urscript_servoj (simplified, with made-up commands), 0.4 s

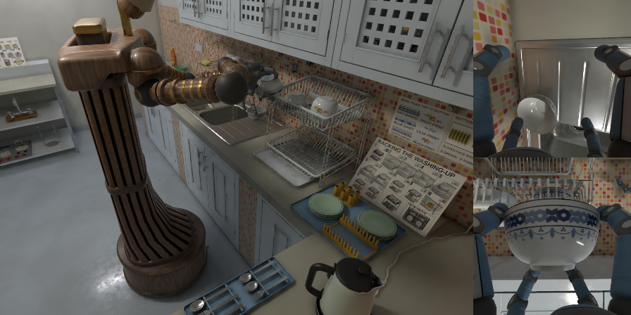R joints 60 103 -84 143 36 -66 42, 682 -129 510, 88 24 -41, 10 75 65, 123, tips 0 -102 177, 100 3 178, 0 41 179, -40 4 178. L joints 52 60 -72 93 54 -88 89, 810 324 182, 33 -9 -94, -51 -86 -9, 184, tips 0 102 179, 101 0 179, 0 -101 179, -102 0 179. Torso joints 405. Base. Camera 78 -1462 980, 25 80 -54, 95 -31 0
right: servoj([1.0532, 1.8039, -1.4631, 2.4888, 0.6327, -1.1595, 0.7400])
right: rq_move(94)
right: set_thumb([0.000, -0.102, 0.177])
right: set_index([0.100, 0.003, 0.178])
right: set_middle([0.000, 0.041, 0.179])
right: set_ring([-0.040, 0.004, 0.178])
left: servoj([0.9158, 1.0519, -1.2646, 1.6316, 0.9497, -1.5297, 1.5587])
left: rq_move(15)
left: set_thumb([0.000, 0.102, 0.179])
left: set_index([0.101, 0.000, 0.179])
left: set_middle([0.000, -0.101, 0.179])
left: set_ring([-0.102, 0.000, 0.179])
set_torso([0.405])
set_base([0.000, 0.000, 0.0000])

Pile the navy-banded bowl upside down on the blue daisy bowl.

right: servoj([1.0541, 1.8032, -1.4633, 2.4893, 0.6329, -1.1583, 0.7399])
right: rq_move(113)
right: set_thumb([0.000, -0.069, 0.181])
right: set_index([0.066, 0.004, 0.181])
right: set_middle([0.004, 0.009, 0.163])
right: set_ring([-0.011, -0.001, 0.165])
left: servoj([0.7815, 1.1728, -1.3409, 1.3805, 0.8789, -1.6314, 1.5434])
left: rq_move(11)
left: set_index([0.103, 0.000, 0.179])
left: set_middle([0.000, -0.103, 0.179])
set_torso([0.406])
set_base([0.000, 0.000, -0.0001])
